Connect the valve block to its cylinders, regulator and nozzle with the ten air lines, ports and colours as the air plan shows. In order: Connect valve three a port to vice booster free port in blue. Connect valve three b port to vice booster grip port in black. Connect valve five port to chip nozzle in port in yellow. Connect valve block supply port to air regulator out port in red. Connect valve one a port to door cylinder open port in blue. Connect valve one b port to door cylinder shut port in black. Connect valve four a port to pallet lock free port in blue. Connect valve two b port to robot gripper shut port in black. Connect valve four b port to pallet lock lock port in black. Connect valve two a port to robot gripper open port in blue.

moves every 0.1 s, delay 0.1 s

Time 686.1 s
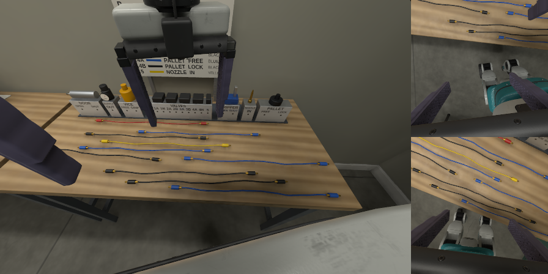C549 R488553307500600500598500521128e563497304 L444540265500600500598500521128e391479212 E488549

hold
R500503500 L500503500
R500510500e500509500 L500510500e500509500
R500518500e500518500 L500518500e500518500
R500522500e500522500 L500522500e500522500
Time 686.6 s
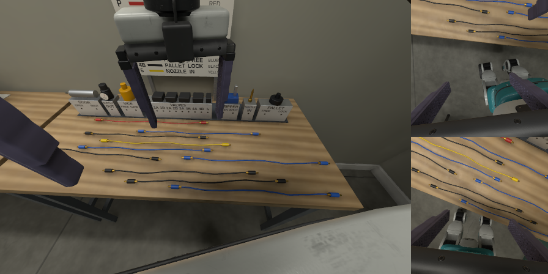C549 R488554307500600500598500521128e563497305 L444540265500600500598500521128e391479212 E488549

R500522500e500522501 L500522500e500521500
R500520500e500520500 L500520500e500520500
R500513500e500515499 L500513500e501517500
hold
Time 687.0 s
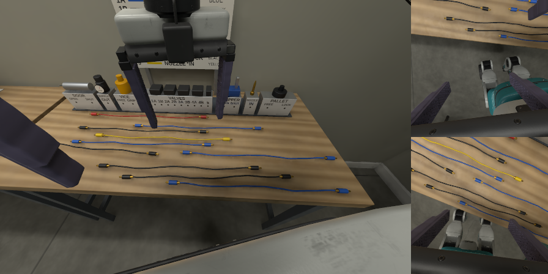C549 R488554307500600500598500521128e563497305 L444541264500600500598500521128e391479212 E488549

L500500500
hold
hold
hold
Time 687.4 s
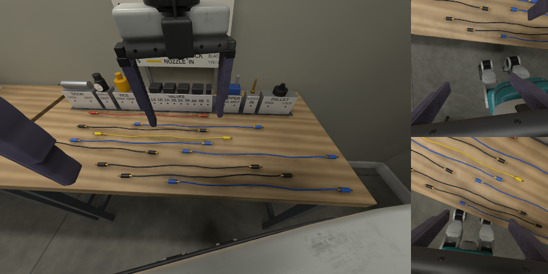C549 R488553307500600500598500521128e563497304 L444540265500600500598500521128e391479212 E488549

B500500501
B500500505
B500500512
B500500520
B500500527
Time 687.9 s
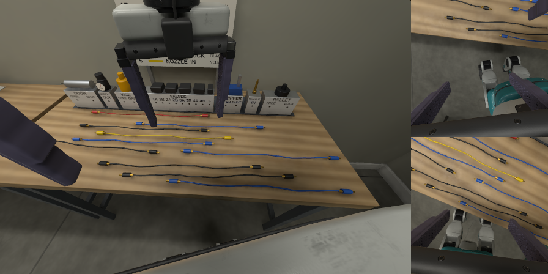C549 R488553307500600500598500521128e563497304 L444540264500600500598500521128e391479212 E488549

B500500534
R499500500 B500500540
B500500546
L499500499 B500500552
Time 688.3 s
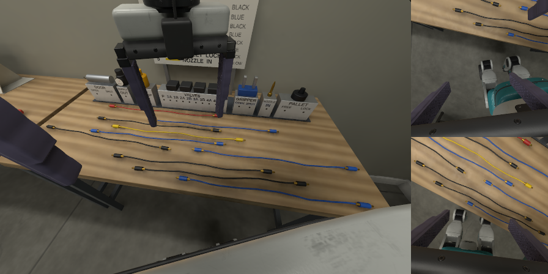C549 R488553307500600500598500521128e563497304 L444540264500600500598500521128e391479212 E488549

B500500558
B500500563
B500500567
B500500571
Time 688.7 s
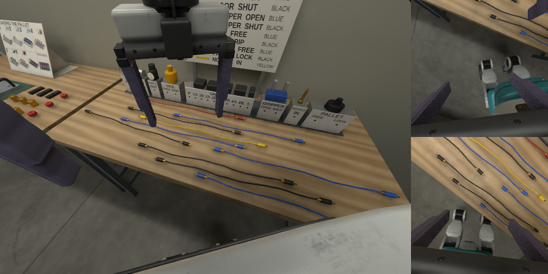C549 R488553307500600500598500521128e562497304 L444540264500600500598500521128e390479212 E488549

B500500574
B500500577
B500500580
B500500581
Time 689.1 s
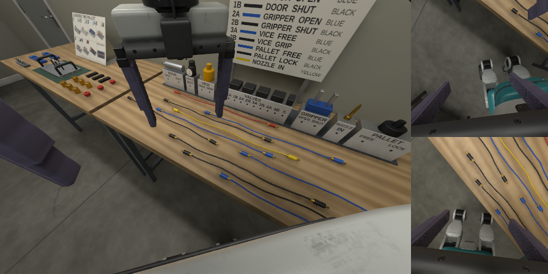C549 R488553307500600500598500521128e562497304 L444540264500600500598500521128e390479212 E488549

R499500500 B500500582
B500500582
B500500582
B500500581
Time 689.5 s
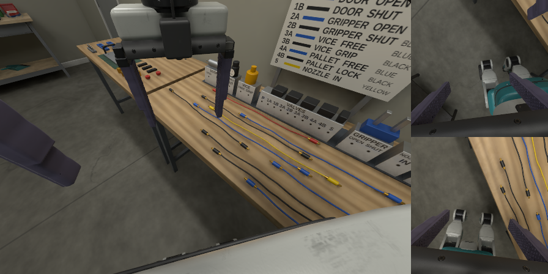C549 R488553307500600500598500521128e559497306 L444540264500600500598500521128e391479208 E488549

B500500580
B500500577
B500500574
B500500571
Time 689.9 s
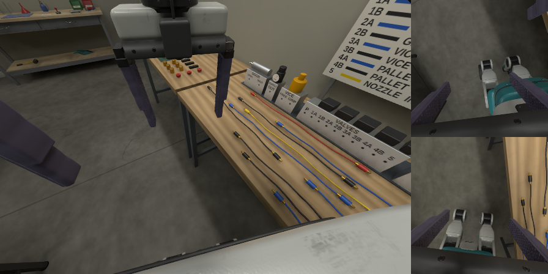C549 R488553307500600500598500521128e562497304 L444540264500600500598500521128e390479212 E488549

R501500500 B500500567
B500500563
B500500558
B500500552
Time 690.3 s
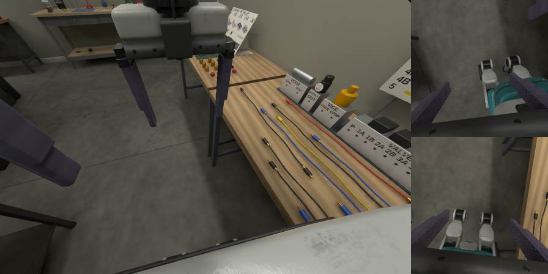C549 R488553307500600500598500521128e562497305 L444540264500600500598500521128e390479212 E488549

B500500545
B500500539
B500500533
B500500527
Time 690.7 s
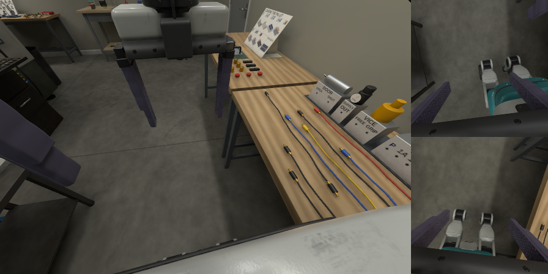C549 R488553307500600500598500521128e562497305 L444540264500600500598500521128e390479212 E488549

R501500500 B500500520
L501500501 B500500512
B501500505
B509500501
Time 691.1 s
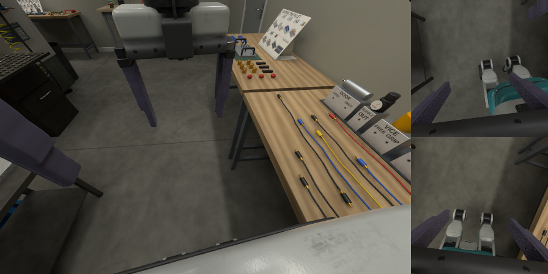C549 R488553307500600500598500521128e563497305 L444540264500600500598500521128e391479212 E488549

B523500500
B536500500
B540500500
B533500501
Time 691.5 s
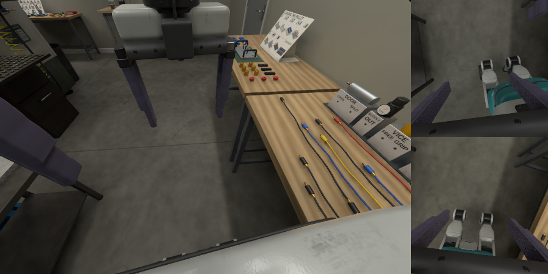C549 R488553307500600500598500521128e563497305 L444540265500600501598500521128e391479212 E488549

B518500501
B504500498
B499500493
B500500486
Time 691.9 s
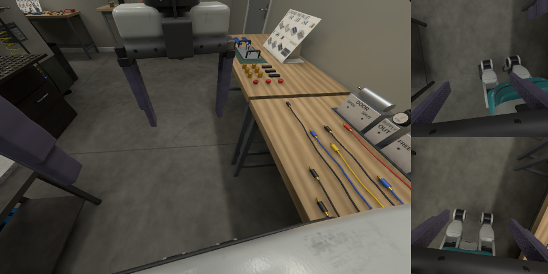C549 R488553307500600500598500521128e563497304 L444540264500600500598500521128e391479212 E488549

B503500480
B505500474
R501500500 B506500468
B506500462
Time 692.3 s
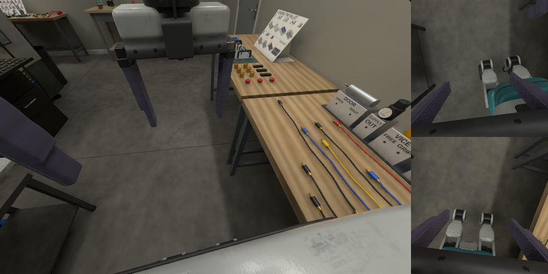C549 R488553307500600500598500521128e563497304 L444540265500600500598500521128e391479212 E488549

B507500456
B508499451
L500500501 B509499446
L501500501 B510500441
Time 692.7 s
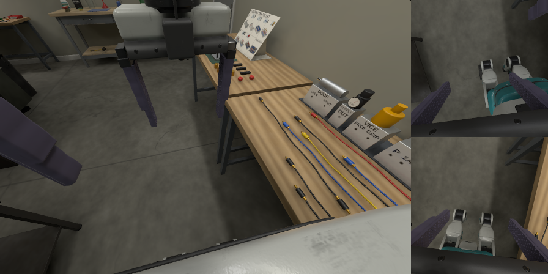C549 R489553307500600500598500521128e563497305 L444540265500600500598500521128e391479212 E488549

B511500436
R500500500 B511499433
B511499429
B512499426
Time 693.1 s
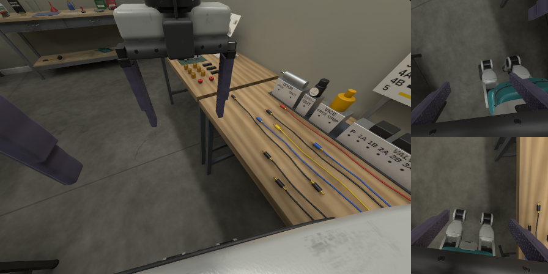C549 R489553307500600500598500521128e563497304 L444540265500600500598500521128e391479212 E488549

B512499423
B513499421
R501500500 B513499419
B513499418
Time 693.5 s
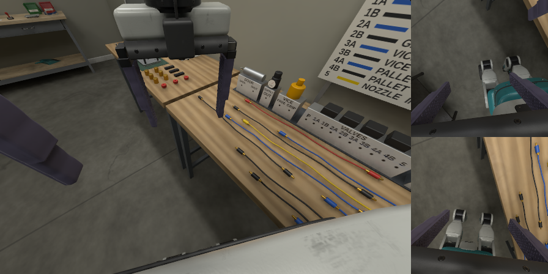C549 R489553307500600500598500521128e563497305 L444540265500600500598500521128e391479212 E488549

B513499417
B514499417
B514499417
B513499417
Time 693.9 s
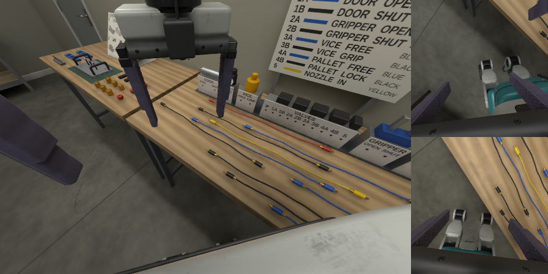C549 R489553307500600500598500521128e563497305 L444540265500600500598500521128e391479212 E488549

B513499418
B513499420
B513499422
B512499425
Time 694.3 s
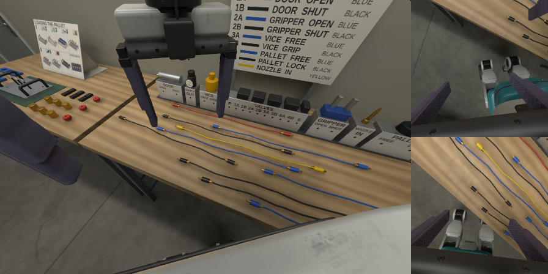C549 R489553307500600500598500521128e563497305 L444540265500600500598500521128e391479212 E488549

B511499428
B511500432
B511500435
B510499439
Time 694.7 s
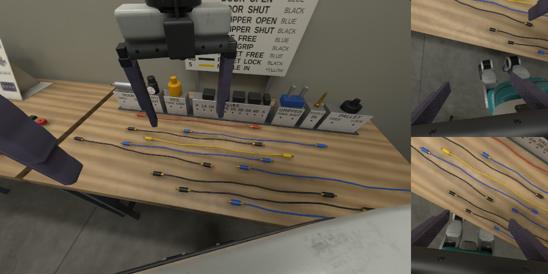C549 R489553307500600500598500521128e565497304 L444540265500600500598500521128e391479215 E488549

B509499444
B508500449
B507500455
R499500500 B506500460
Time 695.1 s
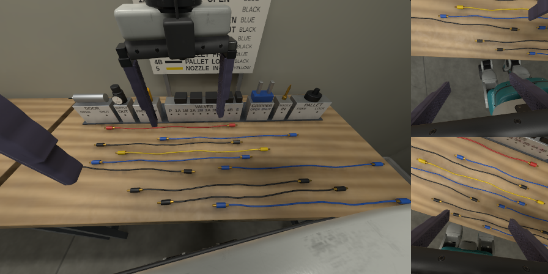C549 R489553307500600500598500521128e563497304 L444540265500600500598500521128e391479212 E488549

B506500466
B505500472
R499500500 B504500478
B502500484
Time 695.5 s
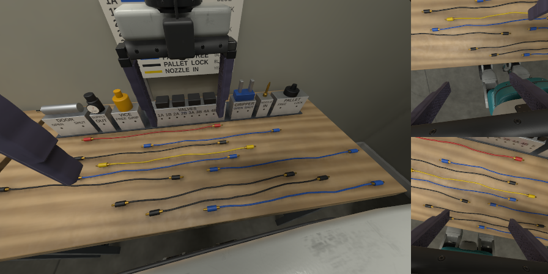C549 R489553307500600500598500521128e563497304 L444540265500600500598500521128e391479212 E488549

L499500499 B501500490
hold
hold
R499500500
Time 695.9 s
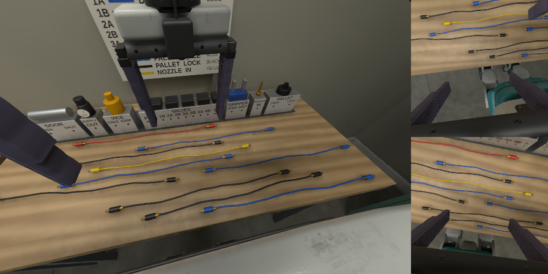C549 R488553307500600500598500521128e563497305 L444540265500600500598500521128e391479212 E488549

hold
hold
R502501501500500500493
R514503504500502500500
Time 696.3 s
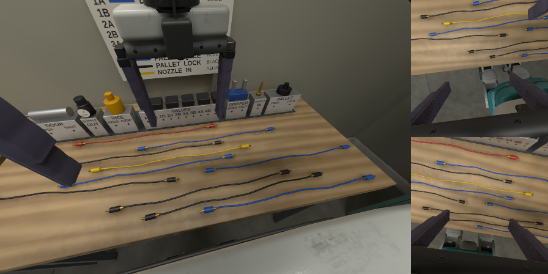C549 R488553307500600500598500521128e563497305 L444540265500600500598500521128e391479212 E488549

R530506508500505500482
R544509511501512500500
R552510514502520500470e549507491
R555510515503524500500e552507485
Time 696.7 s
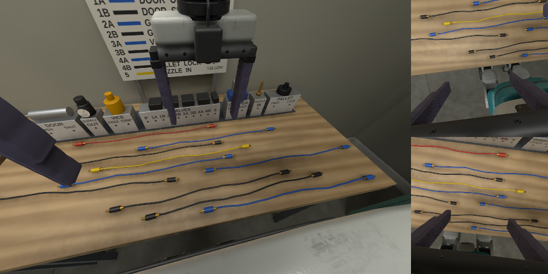C549 R500556310500600501599500512112e574500304 L444540265500600500598500521128e391479212 E488549

R556511514503525499489e549510483
R556511514502525499500e545513482
R556511515502525498489e542514481
R556511515502526498500e538516480
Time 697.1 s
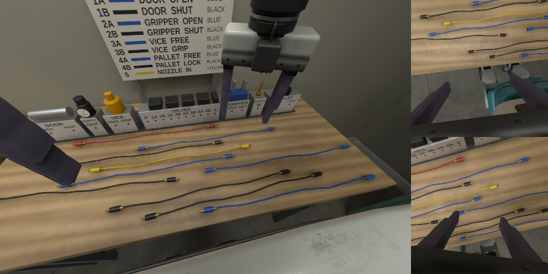C549 R525560317500600505597501474087e597504297 L444540265500600500598500521128e391479212 E488549

R556511515503526498488e534518479
R555511515503525498500e531518478
R556511515502525497489
R556511515502525497500
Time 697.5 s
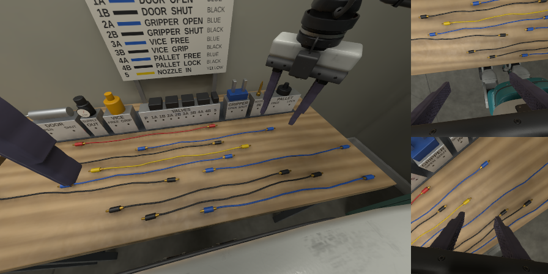C549 R549565323505600508579501439064e613512287 L444540265500600500598500521128e390479212 E488549

R556511515502526497489
R556511515501526496500
R556511515501525496488
R556511516501524497500
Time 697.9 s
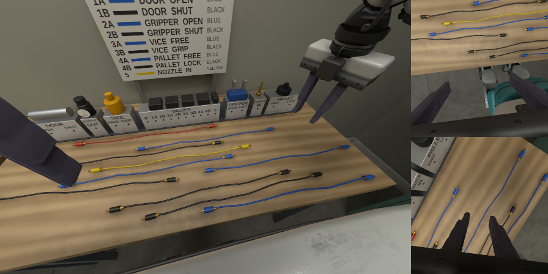C549 R574571330511599506550500413042e623522279 L444540265500600500598500521128e390479212 E488549

R555511515501522497494e509510487
R546509513501514497500
R534506510501506498500
R518503506500502499500
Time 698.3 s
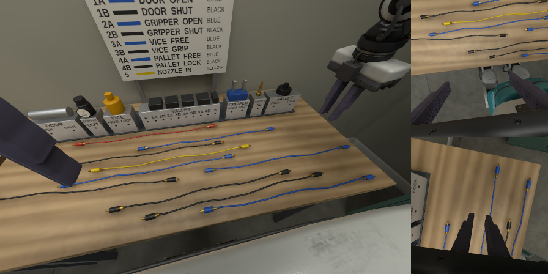C549 R597575336516599503521500402024e627527273 L444540265500600500598500521128e390479212 E488549

hold
R500499501501500499500
hold
hold
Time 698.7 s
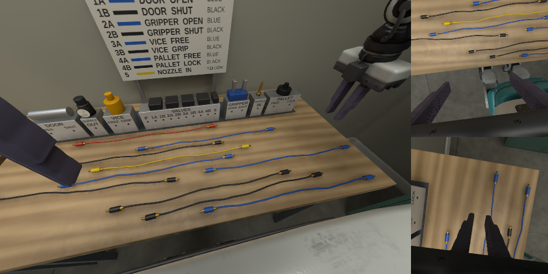C549 R602576337517599503519500402024e628528272 L444540265500600500598500521128e391479212 E488549

hold
L499500500
L497499501501498500500
L493498503502496500500
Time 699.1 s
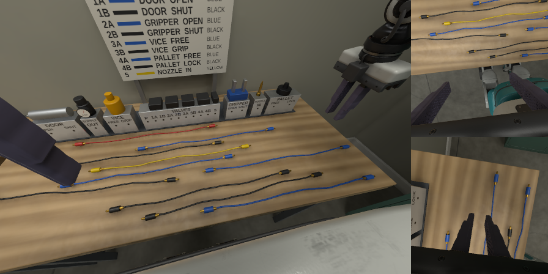C549 R602576337517599503519500402024e628528272 L444540265500600500598500521128e391479212 E488549

L490497504502494500500e498503492
L487495505503493499500e498503488
L483494506504491499500e496505486
L479494506504489499500e494507485
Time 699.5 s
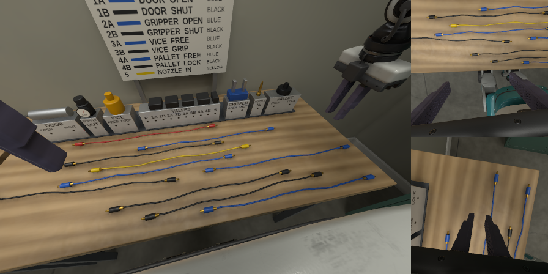C549 R602576337517599503519500402024e627528272 L439538267501600504595498531128e389480208 E488549

L476494507505487498500e494509483
L473493506505486498500e493510481
L470494505505485498500e493512480
L468495504506484497500e492515479
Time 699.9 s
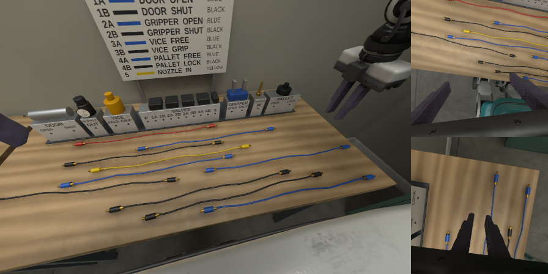C549 R602576337517599503519500402024e628528272 L427535269503599512587492549128e386485201 E488549

L465496502506483496500e491518479
L463497501505482496500e491519480
L462500500504482495500e491520481
L462503499504482494500e491523482
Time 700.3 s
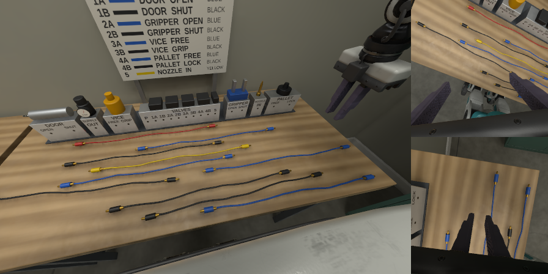C549 R602576337517599503519500402024e628528272 L412534270505598521570481569128e382493192 E488549

L462507498503482494500e490526484
L463511497502482493500e489528487
L464514498502482492500e489529490
L467518499501484492500e489530493
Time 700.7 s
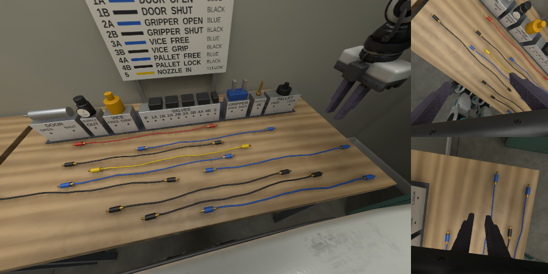C549 R602576337517599503519500402024e628528272 L395537269511595528546470584128e377505185 E488549

L470522500499485493500e489529498
L474525502498486493500e489529502
L478527504497487493500e489529505
L481528506496489493500e489527510
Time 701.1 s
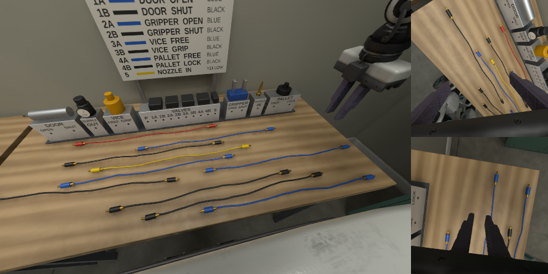C549 R602576337517599503519500402024e628528272 L383547270517594530522467592128e372518183 E488549

L485529509495490494500e489526514
L489529511495491496500e490524517
L492528513494492497500e491520518
L494527513493494498500e491516522
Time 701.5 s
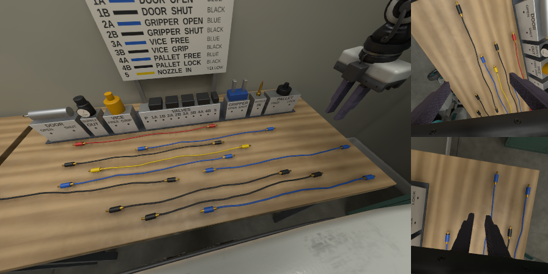C549 R602576337517599503519500402024e628528272 L377559273521594527507471595128e367530189 E488549

L495524514493495500500e492513523
L497522515494495502500e493510523
L497519515493495503500e495508523
L497517514493496504500e496505524
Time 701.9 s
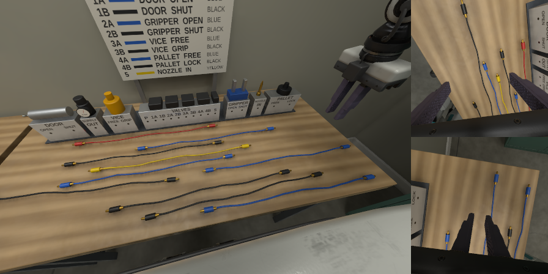C549 R602576337517599503519500402024e628528272 L375570280519597518497482598128e364536199 E488549

Re499499500 L496514513494496506500e497500522
Re499500500 L495511512494496507500e498497520
Re499500500 L494508511495496507500e499494519
L493506510495496508500e500494518
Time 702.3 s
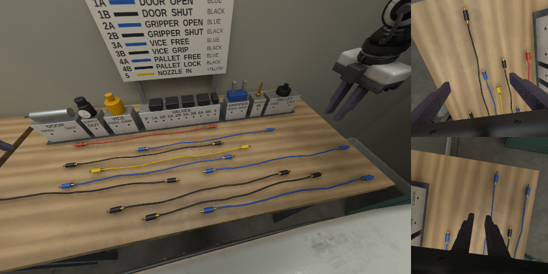C549 R602577337517598503519500402024e628528272 L373577286510599509492492599128e363537209 E488549

L492503508495496508500e501493517
L491502507496497508500e501492513
L491500506497497508500e501492511
L491499505497497508500e501492510
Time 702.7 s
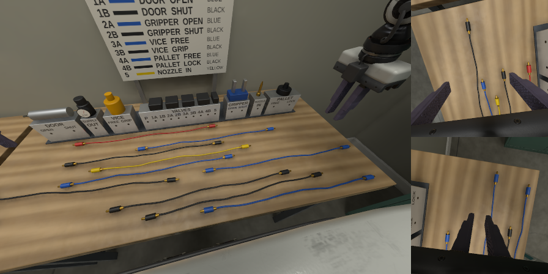C549 R602576337517599503519500402024e628528272 L369578290498600502487497599128e363533216 E488549

L491498504497497508500e502489510
L492497503498497507500
L493497503499498505500
L495498502499499504500
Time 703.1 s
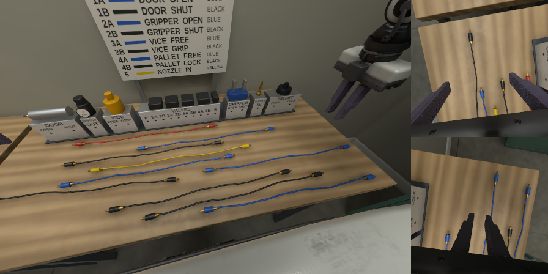C549 R602576337517599503519500402024e627528272 L366576291487599498483500599128e363529221 E488549

L496499501499499503500e501494503
L497499500500499502500
L499499500500499501500
L500500500
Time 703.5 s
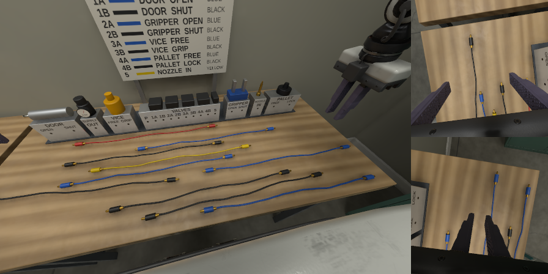C549 R602576337517599503519500402024e627528272 L364576292483599497481500598128e364528222 E488549

hold
hold
hold
E510493
E530479
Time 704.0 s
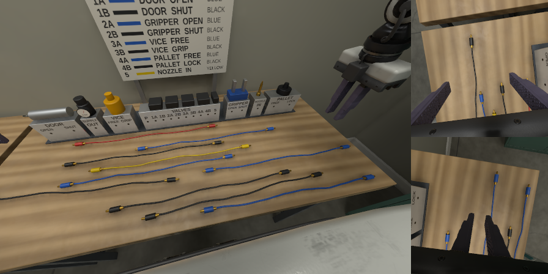C549 R602576337517599503519500402024e628528272 L364576292483598497481500598128e364528222 E488549

E547467
E547467
hold
hold
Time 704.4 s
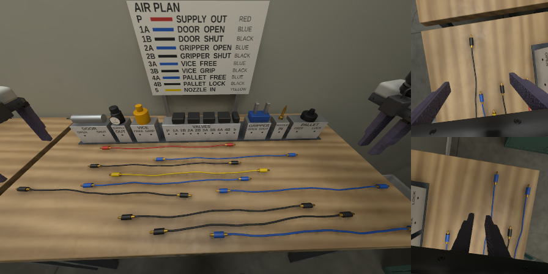C543 R617578319517599501503500400024e632530251 L375578311483598499497500600128e364530242 E497543

hold
hold
hold
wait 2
R494502505 L514502504
